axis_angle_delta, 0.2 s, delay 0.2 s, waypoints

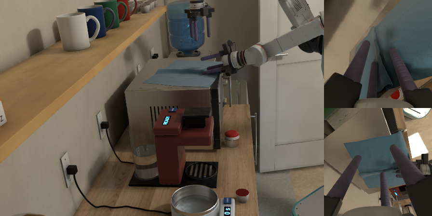R 607 -472 422, 0 0 -100, -90 43 0, 80. L 692 -334 318, 49 -84 -25, -81 -33 -48, 57. Camera 1713 889 793, -49 -78 -38, -82 56 -10

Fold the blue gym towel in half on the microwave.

right position: 1.6 0.4 -0.7; rotation: 0.01 0.01 1.00 9.0; gripper: 7.6
left position: 0.0 0.1 -0.2; rotation: -0.86 -0.51 0.00 4.2; gripper: 7.1
